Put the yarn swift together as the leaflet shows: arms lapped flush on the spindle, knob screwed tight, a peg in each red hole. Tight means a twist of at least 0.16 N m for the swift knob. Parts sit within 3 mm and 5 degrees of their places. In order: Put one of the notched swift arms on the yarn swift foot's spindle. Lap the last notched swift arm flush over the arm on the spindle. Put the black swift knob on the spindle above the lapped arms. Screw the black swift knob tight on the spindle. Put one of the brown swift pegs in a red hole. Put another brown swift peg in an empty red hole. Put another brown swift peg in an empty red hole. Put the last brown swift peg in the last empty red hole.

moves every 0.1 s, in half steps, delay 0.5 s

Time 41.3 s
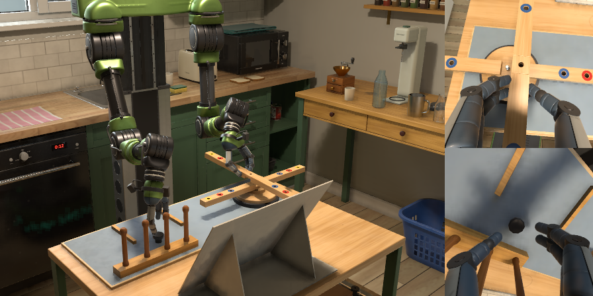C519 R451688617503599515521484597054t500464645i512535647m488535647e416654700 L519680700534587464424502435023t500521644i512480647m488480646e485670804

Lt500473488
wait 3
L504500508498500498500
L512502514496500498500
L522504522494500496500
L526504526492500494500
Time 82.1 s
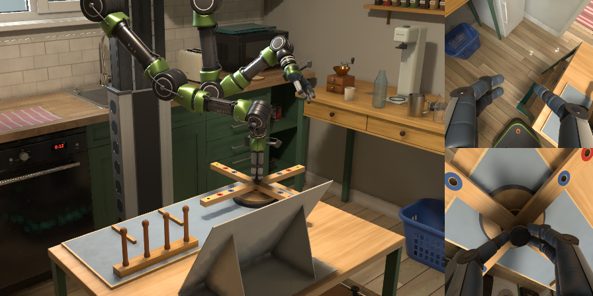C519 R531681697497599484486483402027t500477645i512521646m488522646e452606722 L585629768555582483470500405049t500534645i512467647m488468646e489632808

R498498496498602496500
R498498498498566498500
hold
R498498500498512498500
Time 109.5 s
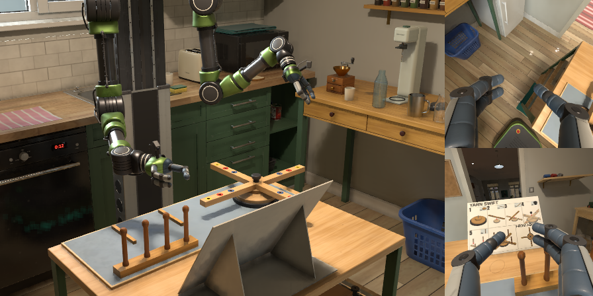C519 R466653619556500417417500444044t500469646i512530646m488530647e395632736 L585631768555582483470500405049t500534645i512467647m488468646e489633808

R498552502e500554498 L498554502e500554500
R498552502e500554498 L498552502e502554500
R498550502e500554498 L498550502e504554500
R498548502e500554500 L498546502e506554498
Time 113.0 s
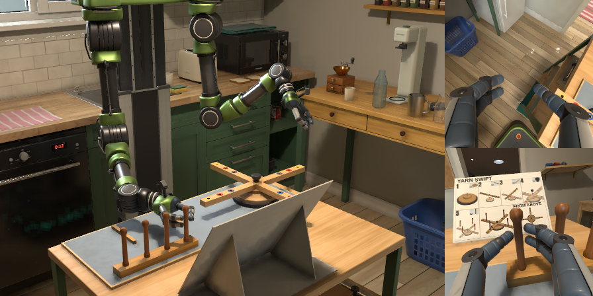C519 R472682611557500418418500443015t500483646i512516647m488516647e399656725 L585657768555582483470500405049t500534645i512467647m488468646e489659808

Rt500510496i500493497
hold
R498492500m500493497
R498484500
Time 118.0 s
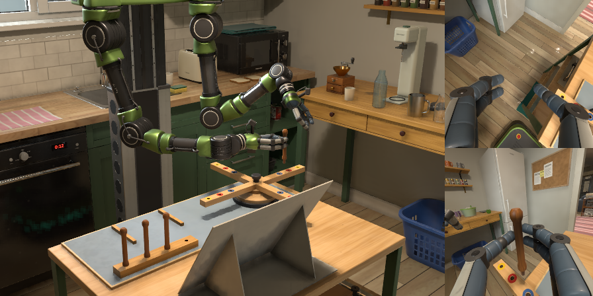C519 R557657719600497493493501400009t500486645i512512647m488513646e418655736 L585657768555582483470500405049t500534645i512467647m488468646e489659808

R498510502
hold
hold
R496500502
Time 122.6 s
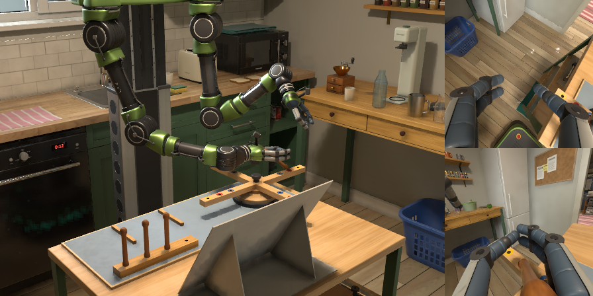C519 R560671725600499493493499400000t500493645i512505647m488506647e423654737 L585657768555582483470500405049t500534645i512467647m488468646e489659808

L470518483500542486500
L468520483498544486500
L468520481494544486500
L468522481492542484500
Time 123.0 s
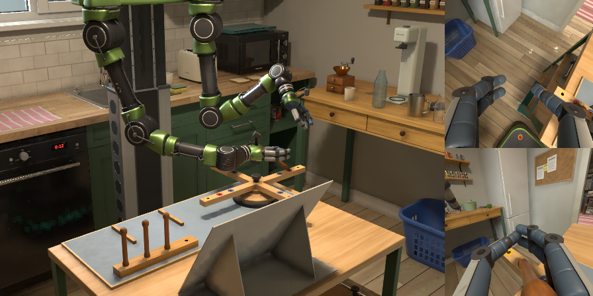C519 R560671725600499493493499400000t500496644i512503646m488503645e423654737 L584658767555581480465500406041t500529645i512471646m488471646e488659808

L468522481490542484500
L466524481488542482500
L468522481486542482500
L468524481482540482500
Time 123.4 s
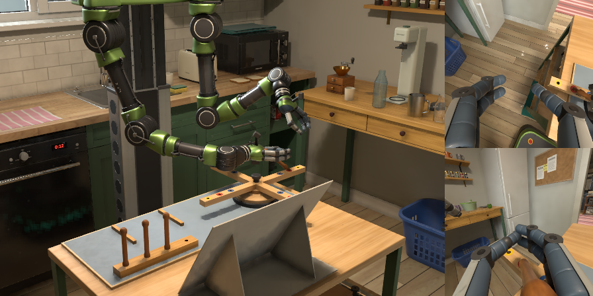C519 R560671725600499493493499400000t500496644i512503646m488503646e423654737 L580661764555577467445504417043t500530646i512471646m488470647e485659809

L468524481480540482500
L468524481476538480500
L468524481474536480500
L468524481472532479500
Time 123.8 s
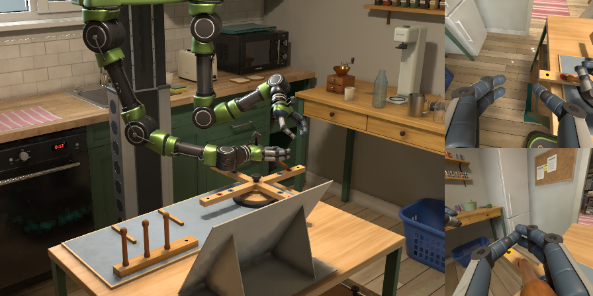C519 R560671725600499493493499400000t500496644i512503646m488503646e423653737 L575665760552569450427505432043t500531646i512470646m488470647e481659810

L468524481472530479500
L468526481470528479500
L468526481468526479500
L468526481466524477500
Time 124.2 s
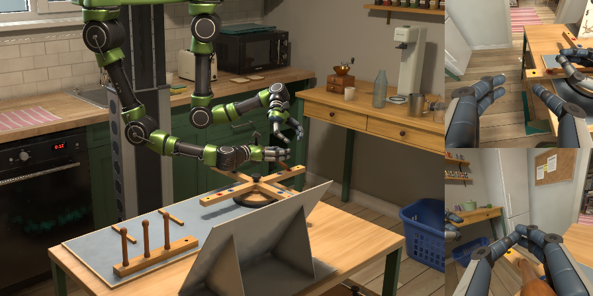C519 R560671725600499493493499400000t500496644i512503646m488503646e423653737 L570668757545557431414507450044t500531646i512470646m488470647e477659810

L468526481464520477500
L468526479464518475500
L468526479464516477500
L470522479466512477500
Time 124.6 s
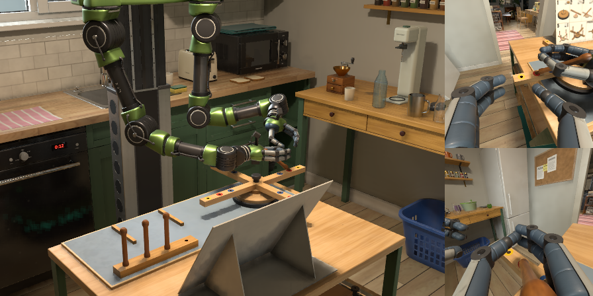C519 R560671725600499493493499400000t500496644i512503646m488503646e423653737 L564672753537539416407511464043t500531646i512470646m488470647e474659810

L474520478470510481500
L482516478478506484500
L492510478486504490500
L498506480
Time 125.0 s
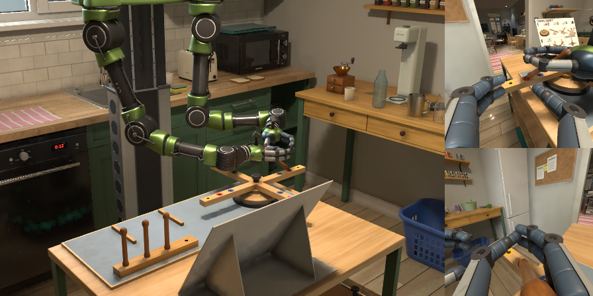C519 R560671725600499493493499400000t500496644i512503646m488503646e423653737 L559676749530515406405517472043t500531646i512470646m488470647e473659810

L500500484
L500500490
L498498494
hold
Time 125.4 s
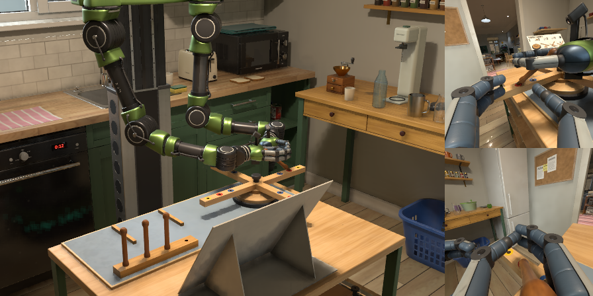C519 R560671725600499493493499400000t500496644i512503646m488503646e423653737 L556679745526496403406523474043t500531646i512470646m488470647e473659810

hold
hold
hold
hold
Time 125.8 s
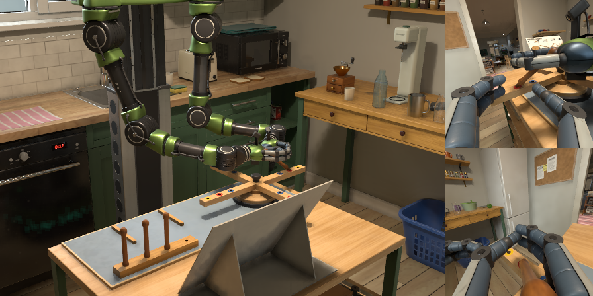C519 R560671725600499493493499400000t500496644i512503646m488503646e423653737 L556680743525494403406523474043t500531646i512470646m488470647e474659810

hold
L496498500
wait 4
R498496500
R498494500
R498492500
R500490500
R500488502
R502486502
R504486502
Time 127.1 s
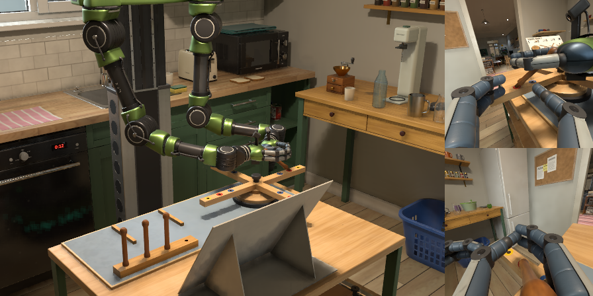C519 R560671725600499493493499400000t500496644i512503646m488503646e423653737 L556680742525495403406523474043t500531646i512470646m488470647e474659811

R506484500
R508484500
R510482500
R512484502
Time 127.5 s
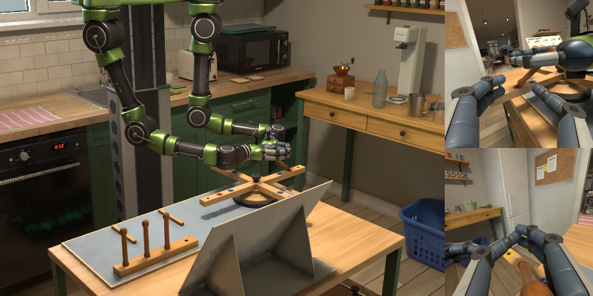C519 R561670725600499493493500400000t500496644i512503646m488503646e423653737 L556680742525495403406523474043t500531646i512470646m488470647e474659811

R514482502
R514484502
R514484500
R514486500
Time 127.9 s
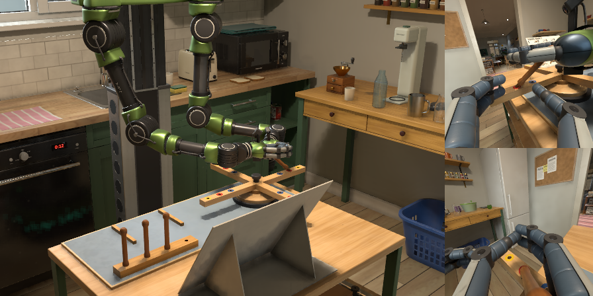C519 R562668725600499493493500400000t500496644i512503646m488503646e424653737 L556680742525495403406523474043t500531646i512470646m488470647e474659811

R514486500
R512488502
R510490502
R508492502
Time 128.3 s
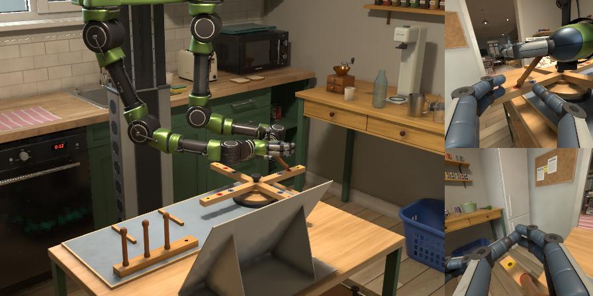C519 R565665725600499493493499400000t500496644i512503646m488503646e426652737 L556680742525495403406523474043t500531646i512470646m488470647e474659811

R506492500
hold
hold
hold
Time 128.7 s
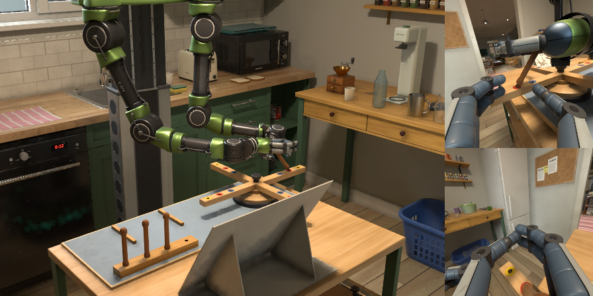C519 R567663725600499493493499400000t500496644i512503646m488503646e428651736 L556680742525495403406523474043t500531646i512470646m488470647e474659811

hold
R500496502
R502496502
R506494502
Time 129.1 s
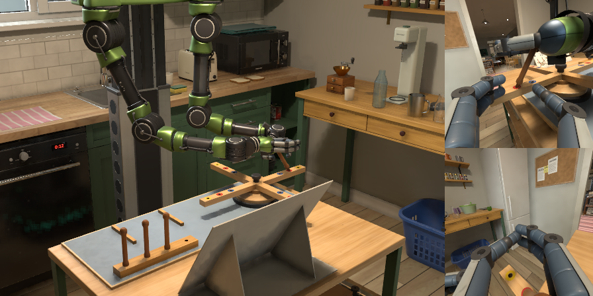C519 R569662725600499493493499400000t500496644i512503646m488503646e430651736 L556680742525495403406523474043t500531646i512470646m488470647e474659811

R510494502
R514492504
R516492504
R518492504
R518492502
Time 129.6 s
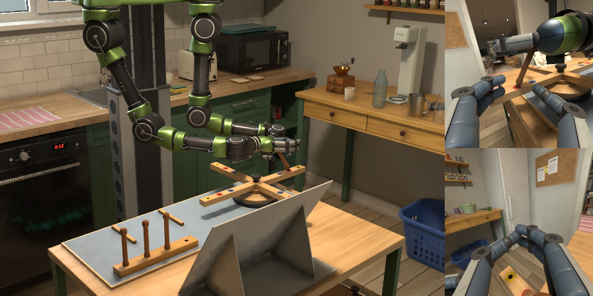C519 R569662725600499493493499400000t500496644i512503646m488503646e430650736 L556680742525495403406523474043t500531646i512470646m488470647e474659811

R518494502
R518494502
R518494504
R516496504
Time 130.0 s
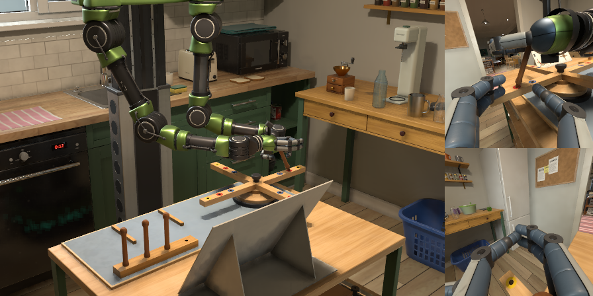C519 R572661726600499493493499400000t500496644i512503646m488503646e432649736 L556680742525495403406523474043t500531646i512470646m488470647e474659811

R514496504
R514496502
R512496502
R510498502
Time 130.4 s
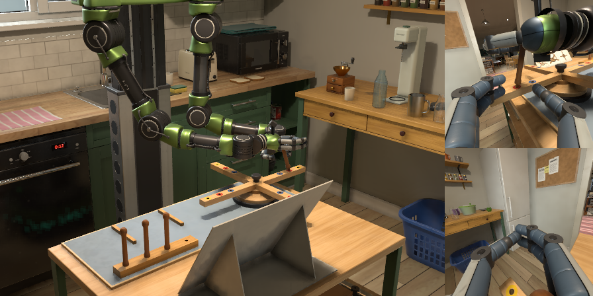C519 R576660726600499493493499400000t500496644i512503646m488503646e436647735 L556680742525495403406523474043t500531646i512470646m488470647e474659811

R508498502
R508498502
R506498502
R506498502
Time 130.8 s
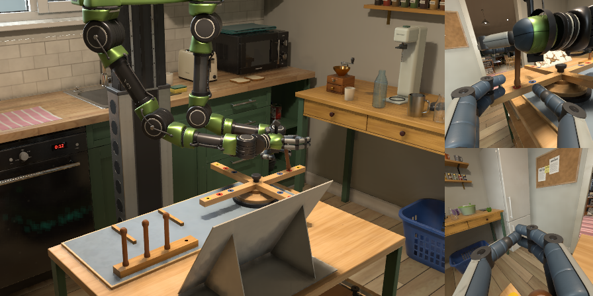C519 R579660726600499493493499400000t500496644i512503646m488503646e439646735 L556680742525495403406523474043t500531646i512470646m488470647e474659811

hold
R502496500
R500498500
hold
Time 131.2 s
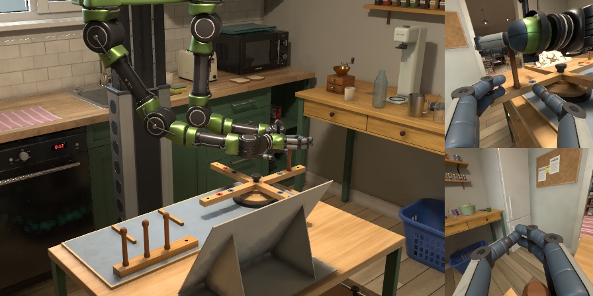C519 R581660726600499493493500400000t500496644i512503646m488503646e441644734 L556680742525495403406523474043t500531646i512470646m488470647e474659811

hold
hold
R498496500i500496498m500496498 L496498506
R498496498t500498500i500503500m500503500 L496498512
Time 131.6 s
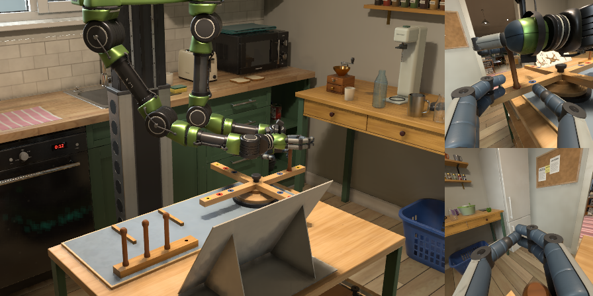C519 R582660726600499493493500400000t500496644i512503646m488503646e442643734 L556680742525495403406523474043t500531646i512470646m488470647e474659811

R496494496t500484501i500517501m500517501 L498496520506498504500
R494492496t500475502i500521501m500521501 L502492524512496508500
R488484494t500477501i500523501m500523501 L512488522522494514500
R482474494 L522486518530492519500
R472460492m500508500 L528484516534488521500
R460452495 L532482515536484523500
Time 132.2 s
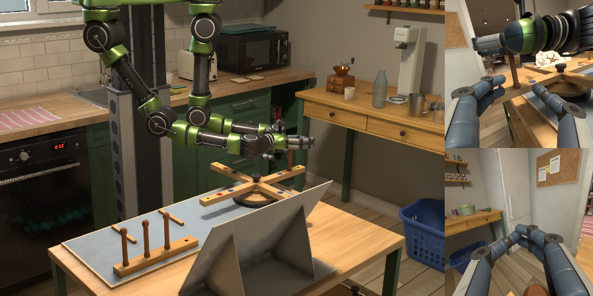C519 R582660726600499493493499400000t500495644i512504646m488504646e443643734 L556680743525495403406523474043t500531646i512470646m488470647e474659810

R438452499 L532480517536482523500
R418460501 L532478517536480523500
R398474498 L532478519536476523500
R388486488500504498500 L532478519534474523500
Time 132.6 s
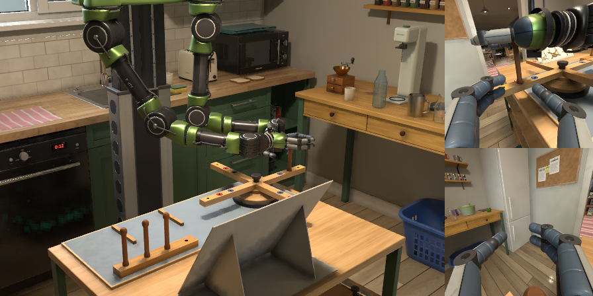C519 R581658725600499493493500400039t500470646i512527647m488527647e441644734 L558679747528506404406520474043t500531646i512470646m488470647e473659810

R387500464500510498500 L532476521532470521500
R393510440500518498500 L532474521530468521500
R399516422500522500500 L530472523528466519500
R400520412502524500500 L530472523526464520500
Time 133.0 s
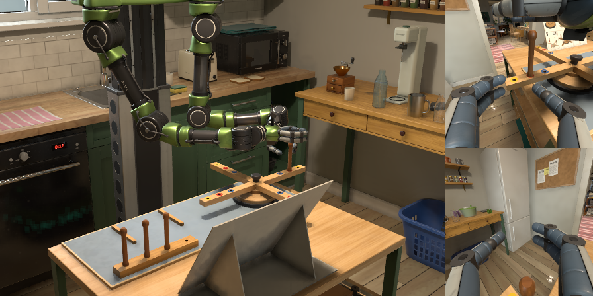C519 R573651725600500493493499400044t500469645i512530647m488530647e432649735 L564677749534530411406513468043t500531646i512470646m488470647e474659810

R400522406502526500500 L528472523522462520500
R400522404500526498500 L528470525520460520500
R400522404500526498500 L526468526518460518500
R402522404500526498500 L526466526516458518500
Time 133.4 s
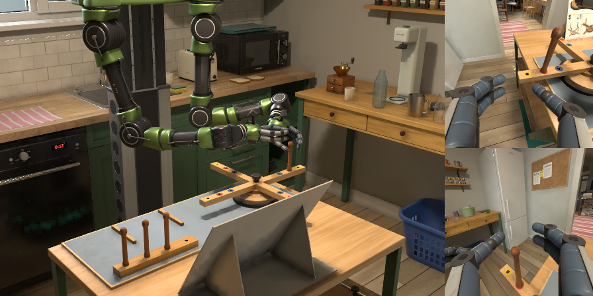C519 R555650720599499489489499401044t500469645i512530647m488530647e416656738 L569674753542551425411508456044t500531646i512470646m488470647e477659810

R402522404500528500500 L524466526512456516500
R402522404500528500500 L522464526510456516500
R400524404500528500500 L520466524506456514500
R400524404500528500500 L520464524504456514500
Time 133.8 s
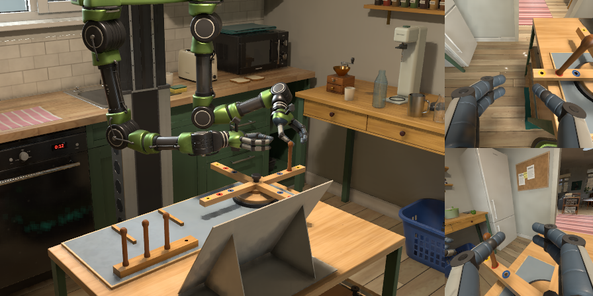C519 R538654704597500475475500403044t500469645i512530647m488530647e403658741 L575670757549566443421506439044t500531646i512470646m488470647e480659810

R402522404500528500500 L518466524502456514500
R402522404500528500500 L516466522500458512500
R402522404500526500500 L512472518498466510500
R402524402500526500500 L508480512498474506500
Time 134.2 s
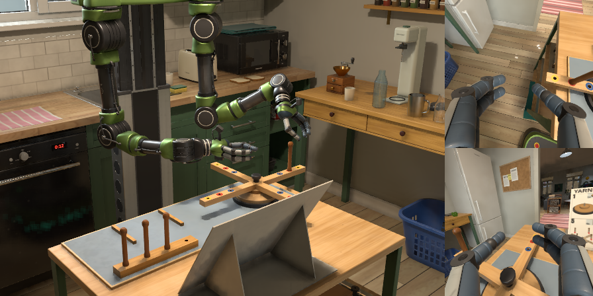C519 R522658688592500461461500408044t500469645i512530647m488530647e395659745 L580665762553575462438504422044t500531646i512470646m488470647e484659809

R402524402500528500500 L504488508
R402522402500528500500
R402524404500528500500 L500496502500498500500
R402524404500528500500 L498498502
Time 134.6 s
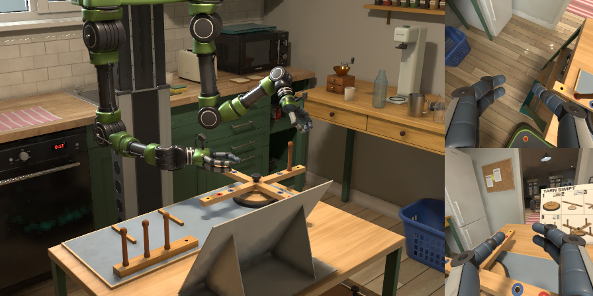C519 R506662671585500447447500415044t500469645i512530647m488530647e390659749 L583659766554581477459502409044t500531646i512470646m488470647e488659809

R402522404500528500500
R402522404500528500500
R404522404500528500500
R404522404500526500500
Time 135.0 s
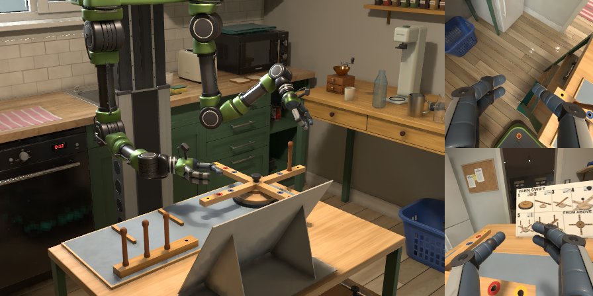C519 R490666655576500436436500424044t500469645i512530647m488530647e390659750 L585657768554582482469500405044t500531646i512470646m488470647e489659808

R406522404500526500500
R412524408500526500500
R430524415500522500500
R455526425500516500500
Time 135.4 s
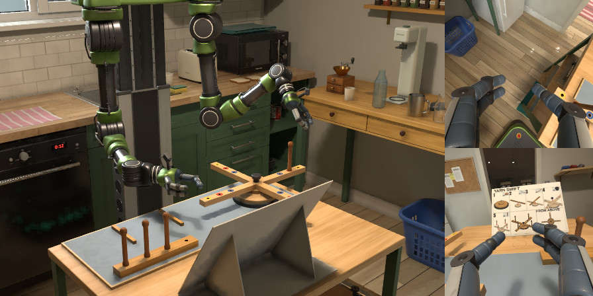C519 R474670638566500425425500434044t500469645i512530647m488530647e391659748 L585657768554582483470500405044t500531646i512470646m488470647e489659808

R481524440500510500500
R499520456
R508512472
R508506484
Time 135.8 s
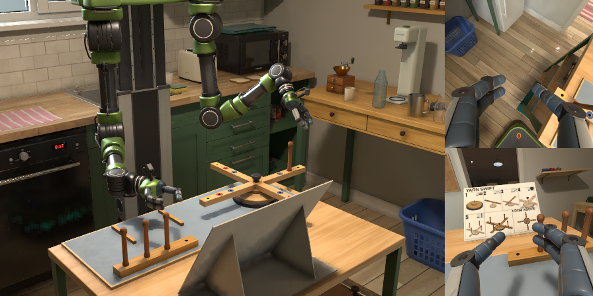C519 R458674622554499416416500446044t500469645i512530647m488530647e393659742 L584657768554582483470500405044t500531646i512470646m488470647e489659808

hold
hold
R500498500
hold
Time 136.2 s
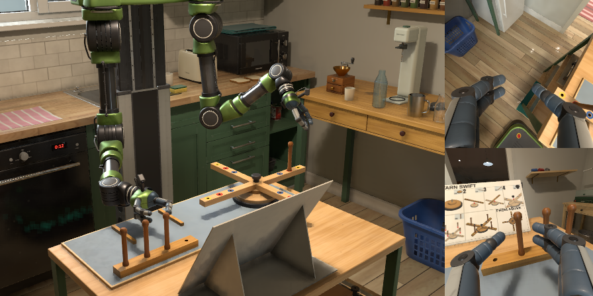C519 R453678611548499412412500452044t500469645i512530647m488530647e394658734 L584657768554582483470500405044t500531646i512470646m488470647e489659808

hold
hold
hold
R500498502 L500500502
hold
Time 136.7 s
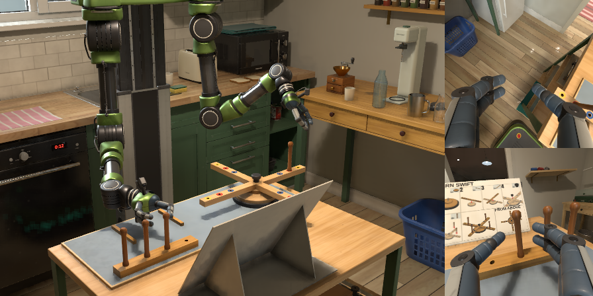C519 R454679608548500412412500452044t500469645i512530647m488530647e395658731 L584657768554582483470500405044t500531646i512470646m488470647e489659808

hold
L500498502
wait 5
R506504492t500505500i500494500m500495500
R514510480
R521514466t500505500m500495500
R523514460t500502500m500498500
R521510464t500505499i500496499m500495499
R516504474502500502500t500501500i500499500m500499500
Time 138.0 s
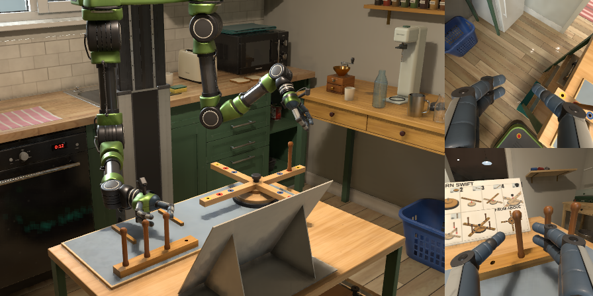C519 R454679608548500412412500452044t500469645i512530647m488530647e395658731 L585657768554582483470500405044t500531646i512470646m488470647e489659808

R508502486
Ri500501500
R498500500500500500500
R498498502
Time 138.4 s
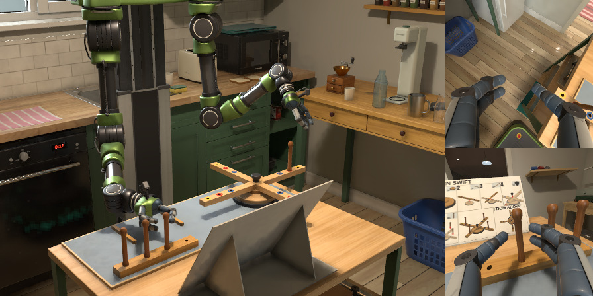C519 R457681604548499412412500452034t500474645i512524647m488525647e397657725 L585657768554582483470500405044t500531646i512470646m488470647e489659808

hold
hold
Rt500504500i500495500m500495500
hold
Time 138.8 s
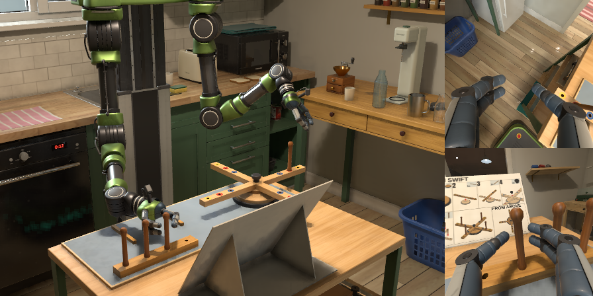C519 R459682600548500412412500452031t500475645i512523647m488524647e398655721 L585657768554582483470500405044t500531646i512470646m488470647e489659808

Rt500504500i500495500m500495500
Rt500504500i500495500m500495500
Rt500504500i500495500m500495500
Rt500504500i500495500m500495500
Rt500504500i500495500m500495500
Rt500504500i500495500m500495500
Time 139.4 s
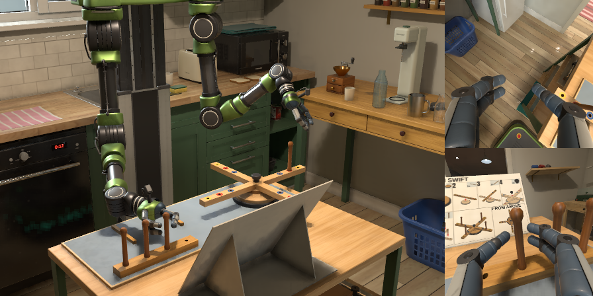C519 R459682600548500412412500452026t500478645i512520647m488521647e398655721 L585657768554582483470500405044t500531646i512470646m488470647e489659808

Rt500504500i500495500m500495500
Rt500501500i500499500m500499500
Rt500504498i500497498m500497498
Rt500507497i500495497m500494497
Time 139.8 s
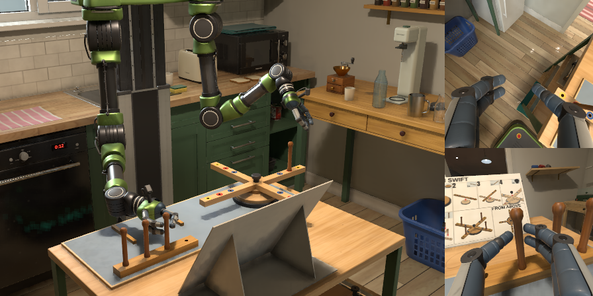C519 R459682600548500412412500452016t500482645i512515647m488515647e398655721 L585657768554582483470500405044t500531646i512470646m488470647e489659808

Rt500508496i500494497m500493497
hold
R498496502i500494498m500493497
R498490502t500507498
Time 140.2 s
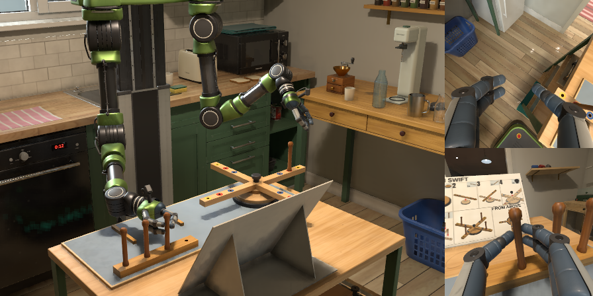C519 R459682600548500412412500452011t500484646i512512647m488512648e398655721 L585657768554582483470500405044t500531646i512470646m488470647e489659808

R498478502
R498464500
R500448500
R500432502
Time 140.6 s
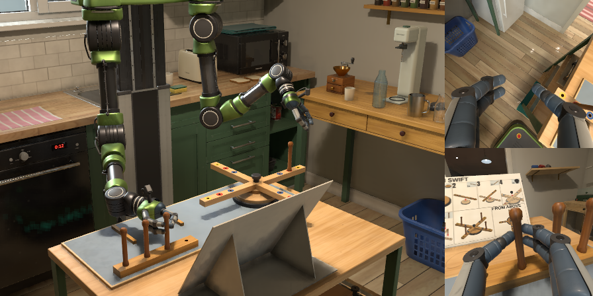C519 R459682600548500412412500452009t500486644i512512646m488512647e398655721 L585657768554582483470500405044t500531646i512470646m488470647e489659808

R500430502
R498442502
R498464502
hold
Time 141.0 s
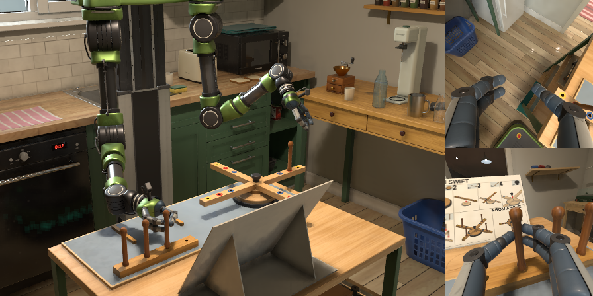C519 R459679600548500412412500452009t500485645i512512646m488512646e398656722 L585657768554582483470500405044t500531646i512470646m488470647e489659808

hold
hold
R512492510500498500500
R528486521500494500500
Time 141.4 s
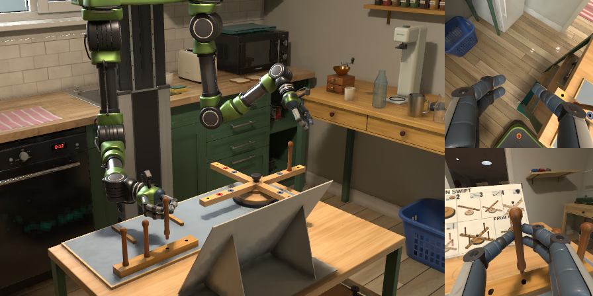C519 R459669600548500412412500452009t500485645i512512646m488512646e397656724 L585657768554582483470500405044t500531646i512470646m488470647e489659808

R555474539500490500500
R579464555498484500500
R597462568498480498500
R607464574498478498500
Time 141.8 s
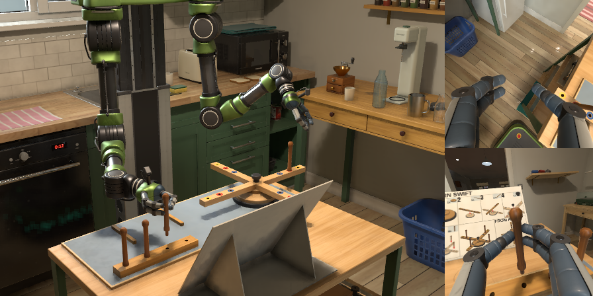C519 R459667600548500412412500452009t500485645i512512646m488512646e397656724 L585657768554582483470500405044t500531646i512470646m488470647e489659808

R609474578500476498500
R611484578500474500500
R613494578500472500500
R613496578500472500500
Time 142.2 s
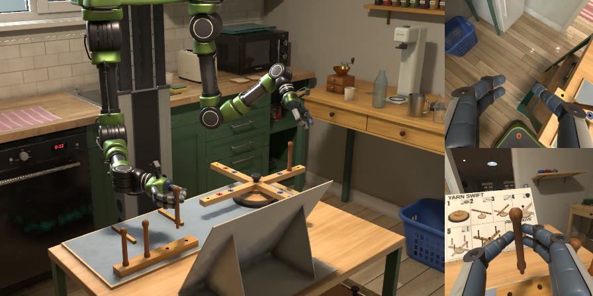C519 R469663606553500415415500447009t500485645i512512646m488512646e398657726 L585657768554582483470500405044t500531646i512470646m488470647e489659808

R613498578500472498500
R613498578500472500500
R613498578498472500500
R613498578498472500500
